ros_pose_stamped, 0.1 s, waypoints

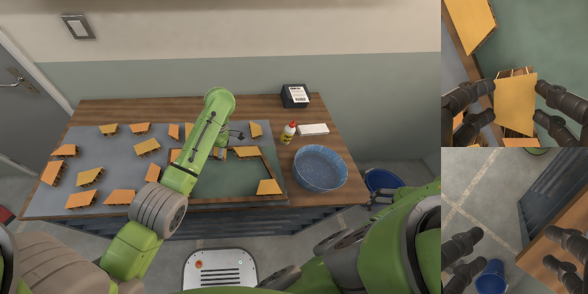R 229 -528 109, 0 0 -100, 75 66 0, 64, tips 18 -40 147, 18 40 147, -18 40 147, -18 -40 146. L 490 -16 100, 0 1 -100, -95 31 0, 39, tips 18 28 146, 18 -27 146, -18 -28 146, -18 28 146. Base. Head -3 56. Camera 103 -5 709, 56 -2 -83, -5 -100 0
right_pose: {position: {x: 0.2289, y: -0.5285, z: 0.1087}, orientation: {x: -0.412, y: -0.911, z: -0.001, w: 0.001}}
right_gripper: {position: 0.0638}
right_thumb: {thumb_x: 0.0184, thumb_y: -0.0402, thumb_z: 0.1468}
right_index: {index_x: 0.0184, index_y: 0.0396, index_z: 0.1466}
right_middle: {middle_x: -0.0184, middle_y: 0.0396, middle_z: 0.1466}
right_ring: {ring_x: -0.0184, ring_y: -0.0399, ring_z: 0.1464}
left_pose: {position: {x: 0.4901, y: -0.0162, z: 0.1000}, orientation: {x: -0.588, y: 0.809, z: 0.002, w: 0.003}}
left_gripper: {position: 0.0392}
left_thumb: {thumb_x: 0.0184, thumb_y: 0.0278, thumb_z: 0.1460}
left_index: {index_x: 0.0184, index_y: -0.0275, index_z: 0.1461}
left_middle: {middle_x: -0.0184, middle_y: -0.0283, middle_z: 0.1464}
left_ring: {ring_x: -0.0184, ring_y: 0.0282, ring_z: 0.1462}
base: {forward: 0.0000, left: 0.0000, turn_left: 0.000}
head: {pan: -0.046, tilt: 0.980}

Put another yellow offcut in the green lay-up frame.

right_pose: {position: {x: 0.2289, y: -0.5285, z: 0.1086}, orientation: {x: -0.408, y: -0.913, z: 0.000, w: 0.000}}
right_gripper: {position: 0.0633}
right_thumb: {thumb_x: 0.0184, thumb_y: -0.0402, thumb_z: 0.1469}
right_index: {index_x: 0.0184, index_y: 0.0395, index_z: 0.1468}
right_middle: {middle_x: -0.0184, middle_y: 0.0395, middle_z: 0.1468}
right_ring: {ring_x: -0.0184, ring_y: -0.0400, ring_z: 0.1458}
left_pose: {position: {x: 0.4701, y: -0.1305, z: 0.0998}, orientation: {x: -0.695, y: 0.719, z: -0.001, w: 0.003}}
left_gripper: {position: 0.0250}
left_thumb: {thumb_x: 0.0184, thumb_y: 0.0196, thumb_z: 0.1437}
left_index: {index_x: 0.0184, index_y: -0.0157, index_z: 0.1432}
left_middle: {middle_x: -0.0184, middle_y: -0.0142, middle_z: 0.1427}
left_ring: {ring_x: -0.0184, ring_y: 0.0150, ring_z: 0.1426}
base: {forward: 0.0000, left: 0.0002, turn_left: 0.000}
head: {pan: -0.031, tilt: 0.973}
